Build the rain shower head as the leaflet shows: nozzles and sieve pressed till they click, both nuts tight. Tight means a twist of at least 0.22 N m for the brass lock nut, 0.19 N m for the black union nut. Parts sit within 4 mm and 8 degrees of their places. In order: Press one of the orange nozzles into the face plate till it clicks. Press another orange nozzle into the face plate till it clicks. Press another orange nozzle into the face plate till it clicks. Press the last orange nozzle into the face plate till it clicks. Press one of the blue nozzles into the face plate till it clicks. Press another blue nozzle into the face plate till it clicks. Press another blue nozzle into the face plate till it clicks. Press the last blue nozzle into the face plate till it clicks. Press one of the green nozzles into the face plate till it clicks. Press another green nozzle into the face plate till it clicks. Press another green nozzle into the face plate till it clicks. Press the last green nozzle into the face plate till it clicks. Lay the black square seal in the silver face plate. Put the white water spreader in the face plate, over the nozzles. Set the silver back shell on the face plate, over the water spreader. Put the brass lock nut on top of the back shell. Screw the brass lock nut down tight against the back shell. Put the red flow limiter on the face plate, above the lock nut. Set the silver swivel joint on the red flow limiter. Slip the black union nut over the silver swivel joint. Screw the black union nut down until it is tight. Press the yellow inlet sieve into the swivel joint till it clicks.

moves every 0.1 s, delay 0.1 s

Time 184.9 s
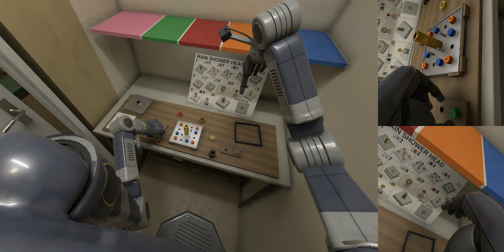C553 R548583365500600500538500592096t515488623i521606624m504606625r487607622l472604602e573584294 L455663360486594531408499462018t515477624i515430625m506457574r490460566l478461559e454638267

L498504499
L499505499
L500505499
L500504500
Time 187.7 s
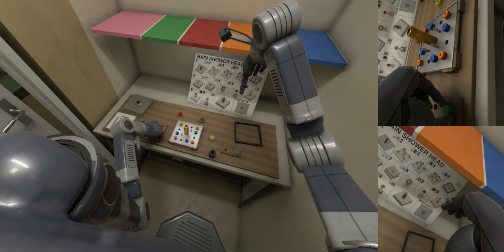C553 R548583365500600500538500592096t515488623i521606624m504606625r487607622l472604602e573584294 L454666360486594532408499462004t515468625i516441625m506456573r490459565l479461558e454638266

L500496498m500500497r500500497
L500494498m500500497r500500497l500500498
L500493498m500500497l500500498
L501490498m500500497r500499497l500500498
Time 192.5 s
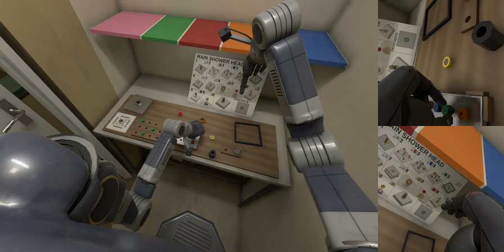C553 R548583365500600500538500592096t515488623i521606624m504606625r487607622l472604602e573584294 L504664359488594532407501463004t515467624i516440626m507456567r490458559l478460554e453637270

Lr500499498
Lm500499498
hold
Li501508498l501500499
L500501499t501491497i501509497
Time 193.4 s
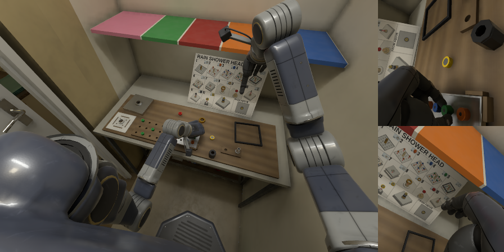C553 R548580362500600500539500592096t515488623i521606624m504606625r487607622l472604602e573581291 L505662356488594532407501463004t515467624i516441626m507455563r490457556l478459551e453634267

L500505498t503484495i503516494
Lt503483494i503518493
L499505498t503481493i503520492
L499505498
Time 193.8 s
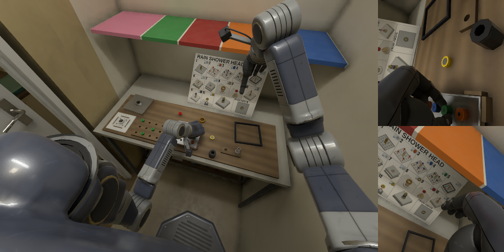C553 R548580362500600500539500592096t515488623i521606624m504606625r487607622l472604602e573581291 L505662356488594532407501463003t515467624i516441625m507455563r490457556l478459551e453634267

L499505498
hold
L499505498
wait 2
L500501499t502487496i502513496
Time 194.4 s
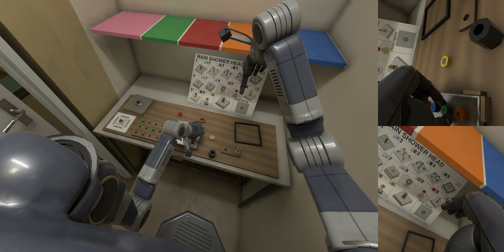C553 R548580362500600500539500592096t515488623i521606624m504606625r487607622l472604602e573581291 L505663357488594533407501463003t515466624i516441625m507455563r490457556l478459551e453634266

L500502500t500497499i500503499
L500501500t500501500i500499500
L500499500t500502500i500498500
L500495500t500503500i499497500
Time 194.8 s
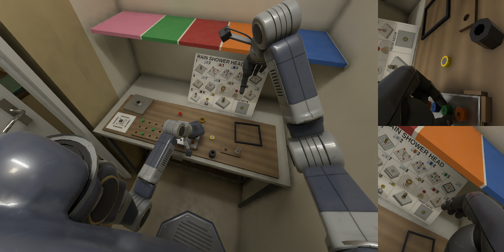C553 R548580362500600500539500592096t515488623i521606624m504606625r487607622l472604602e573581291 L505662356488594532407501463006t515468624i515439626m507455563r490457556l478459551e453634267

L500491500t500504500i499496500
L500488499
L500488499t500501500i500497500m500502503r500501502l500500503
L500492499t500501500m500501503r500502506l500501503
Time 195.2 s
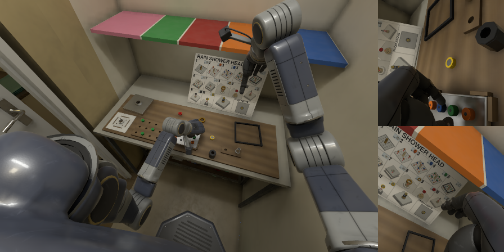C553 R548583365500600500538500592096t515488623i521606624m504606625r487607622l472604602e573584294 L504662360488594532407501463012t515472624i515435626m507455563r490457556l478459551e453637271

Lm500501507r500501504l501502506
Lm499499505r500501503l501501503
Lm499500504r500500502l500500503
L500498499t500504501i500496500m500500502l500500502
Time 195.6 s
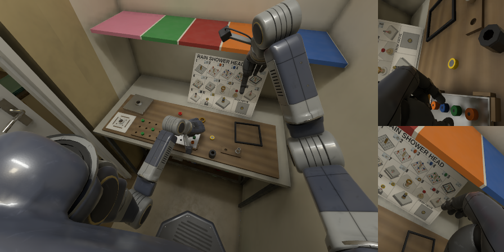C553 R548583365500600500538500592096t515488623i521606624m504606625r487607622l472604602e573584294 L504661360488594532407501463012t515473624i515434626m506456570r490459561l479460556e454637271

L501487498m500500502r500500502
L501475498m500500502r500500502
L499467500m500500502r500500502l500500501
L493467501m500500502r500500502
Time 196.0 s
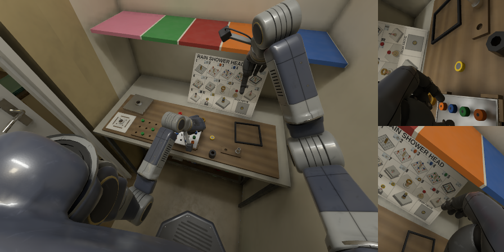C553 R548583365500600500538500592096t515488623i521606624m504606625r487607622l472604602e573584294 L505654360488594532407501463018t515476625i515430626m506456572r490459564l478460558e454637274

L479477505499498500500m500500502
L465489508498496499500r500501501l501501501
L459497509497496499500
L457500509497496499500
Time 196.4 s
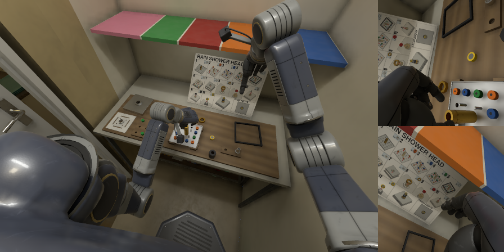C553 R548583365500600500538500592096t515488623i521606624m504606625r487607622l472604602e572584294 L493645362488595530409501459018t515476625i515430626m506457574r490460566l479461559e454637278

L458501509498495499500
L459502508498495499500
L458508509498495499500
L458513510497494499500
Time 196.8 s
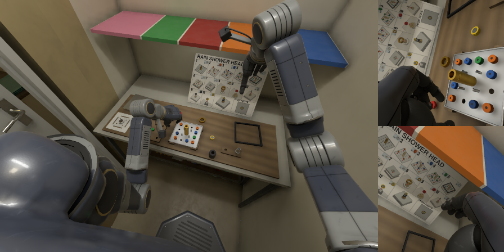C553 R548583365500600500538500592096t515488623i521606624m504606625r487607622l472604602e573584294 L475647367487596525412501453018t515476625i515430626m506456574r490460566l479461560e453636279

L459516510497494499500
L462517509497494499500
L464517508497494499500
L466516508498494499500
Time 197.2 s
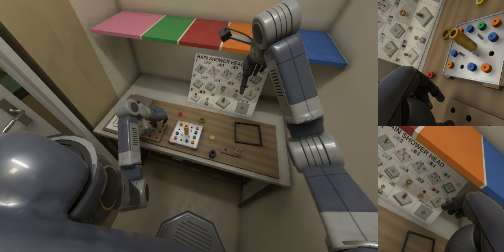C553 R548583365500600500538500592096t515488623i521606624m504606625r487607622l472604602e573584294 L459653370488597520416500446018t515476625i515430626m506456574r490460566l479461560e451636281

L475517505499495500500
L485517502499497500500
L493511500
hold
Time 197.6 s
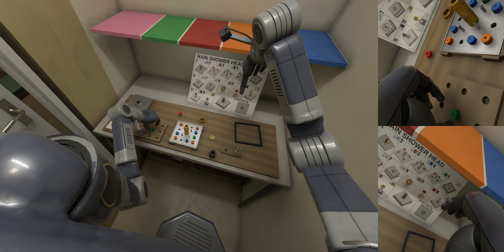C553 R548583365500600500538500592096t515488623i521606624m504606625r487607622l472604602e573584294 L448662373488598516420500440018t515476625i515430626m506456574r490460566l479461560e450636282

hold
hold
hold
L500501499
L500504498
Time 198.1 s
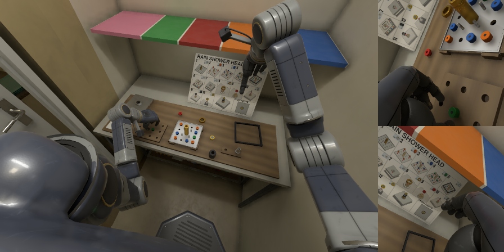C553 R548583365500600500538500592096t515488623i521606624m504606625r487607622l472604602e573584294 L447662373487598517420500440018t515476625i515430626m506456574r490460566l479461560e450636282

L499504498
L499503499
L500503499
L501503499
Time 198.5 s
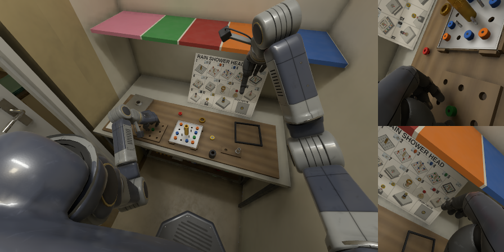C553 R548583365500600500538500592096t515488623i521606624m504606625r487607622l472604602e573584294 L447664373487598516420500440018t515476625i515430626m506456574r490460566l479461560e450636282

L501504498
L500504498
L500503499
L501501499
